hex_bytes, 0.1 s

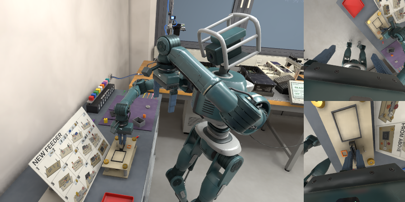R -125 721 825, 0 100 -1, -99 0 14, 12. L 61 348 633, 0 100 0, -42 0 91, 110. Base. Camera 824, 3 48 88, 100 -5 0

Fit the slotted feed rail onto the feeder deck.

800800818800800800FFF800800800800800800000800800800
